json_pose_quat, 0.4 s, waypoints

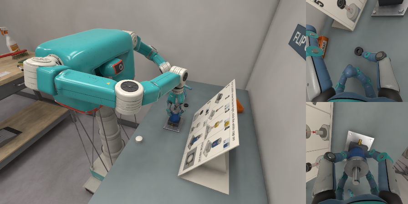R 424 80 947, 0 0 -100, -91 41 0, 52, tips 0 -33 123, 32 0 123, 0 32 123, -33 0 124. L 400 290 909, 69 -30 -66, -38 -93 2, 36, tips 0 25 123, 98 0 106, 0 -25 123, 17 0 79. Base. Camera 611 -556 1481, -36 73 -58, 90 44 0
{"right": {"position": [0.424, 0.080, 0.947], "rotation": [0.001, -0.543, 0.840, -0.001], "gripper": 0.052, "thumb": [0.000, -0.033, 0.123], "index": [0.032, 0.000, 0.123], "middle": [0.000, 0.032, 0.123], "ring": [-0.033, 0.000, 0.124]}, "left": {"position": [0.400, 0.290, 0.909], "rotation": [0.088, 0.894, -0.172, 0.404], "gripper": 0.036, "thumb": [0.000, 0.025, 0.123], "index": [0.098, 0.000, 0.106], "middle": [0.000, -0.025, 0.123], "ring": [0.017, 0.000, 0.079]}, "base": [0.000, 0.000, 0.000]}

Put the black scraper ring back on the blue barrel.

{"right": {"position": [0.424, 0.080, 0.949], "rotation": [0.001, -0.542, 0.840, -0.001], "gripper": 0.061, "thumb": [0.000, -0.038, 0.123], "index": [0.037, 0.000, 0.123], "middle": [0.000, 0.037, 0.123], "ring": [-0.037, 0.000, 0.124]}, "left": {"position": [0.401, 0.290, 0.908], "gripper": 0.037, "ring": [0.017, 0.000, 0.080]}}
